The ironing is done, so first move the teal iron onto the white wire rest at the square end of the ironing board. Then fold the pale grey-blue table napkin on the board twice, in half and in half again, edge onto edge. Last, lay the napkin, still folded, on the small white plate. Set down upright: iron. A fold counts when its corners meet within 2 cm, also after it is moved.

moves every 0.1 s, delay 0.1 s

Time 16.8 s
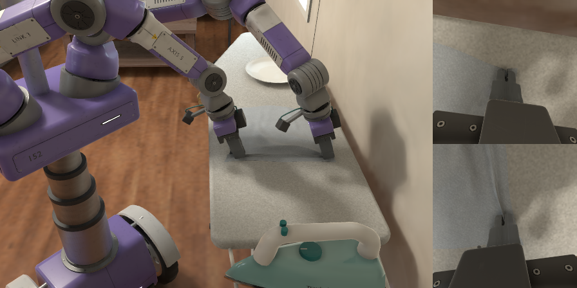C537 R514661454535594499498500400002e437559441 L570661453535594499498499400002e502574502

hold
hold
hold
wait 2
R497497499 L498497499
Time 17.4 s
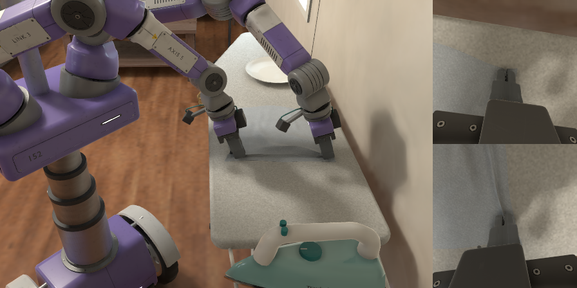C537 R514661454535594499498500400002e437559441 L570661453535594499498500400002e502574501

R494486495502499500500 L495486496500499501500
R492469490503499500500 L493469491
R488456486504499500500 L489456487
R486450484505499501500 L487449486e491473500
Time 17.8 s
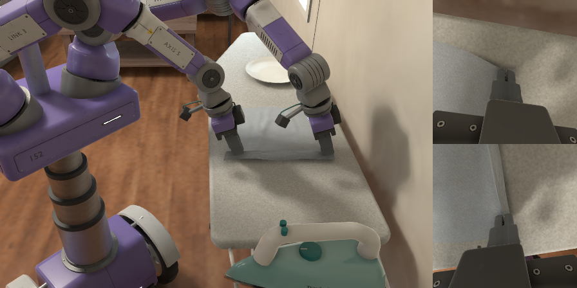C537 R512655452535594502499502400002e434554438 L569655451534594499499500400002e501570501

R487449483505499501500 L487448485500499500500e490475499
R488448483505499501500 L488448485
R487447484505499500500 L488447485500499500500
R487447484504499500500 L488446485500499500500
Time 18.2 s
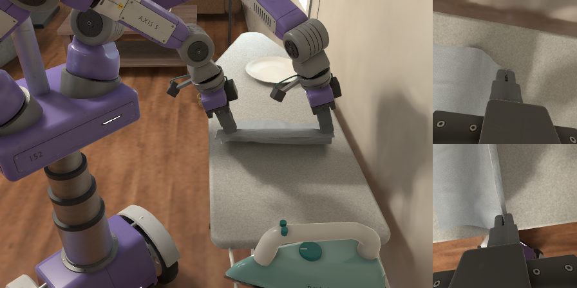C537 R506630444534593510500510401002e419539424 L562630444534594499499500400002e495556500

R488448483504499501500 L489447485
R489448483504500501500 L489448486500499500500
R489449485505500500500 L489449487e491488489
R488455490505499500500 L489455492501499500500e492490492
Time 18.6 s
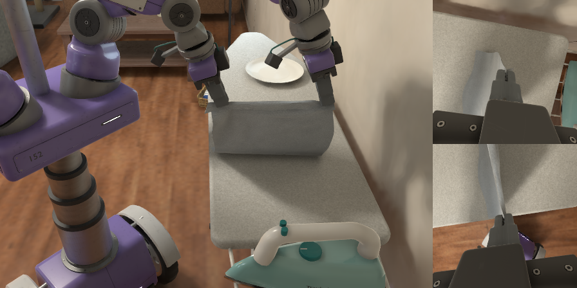C537 R501607437534593515501516401002e408532417 L557607438534594500501499400002e490548496

R489467498504499501500 L490468499
R494497513 L494497513
R498526526 L498526527
R500540533500500500500 L501540534
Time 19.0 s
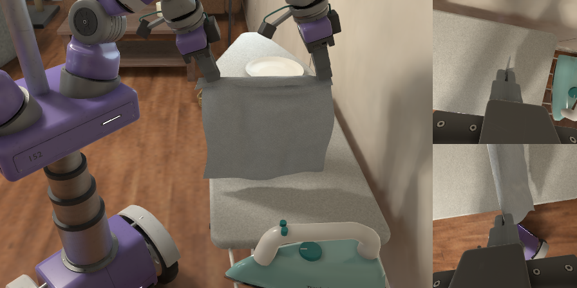C537 R497599439534592520502521402002e405530418 L553599440534594501501501400002e488544501

R500540533 L500541533
R499539533 L499539532
R499539533 L499538533e500501525
R499538535 L499538535
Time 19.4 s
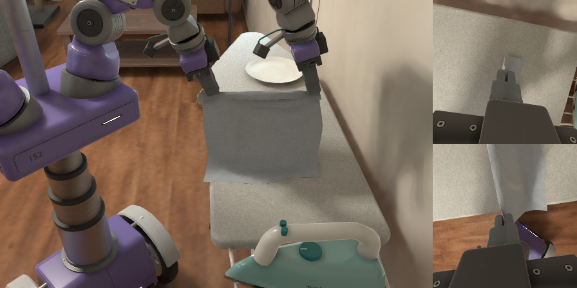C537 R497616453534592520502521402002e412533424 L553616454534594501502500400002e488544511

R499538535 L500538535
R499538534 L499538533
R499539527499500500500 L499538526
R499537504496500500500 L500536504
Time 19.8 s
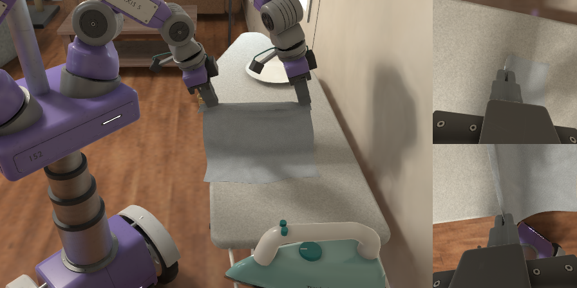C537 R497630466534592520502521402002e418536431 L553630467534594501501500400002e488544517

R500532481494500499500 L501533482
R501524473495500499500 L501524472
R500517477496500500500 L500517477e511516487
R500509488 L500509489
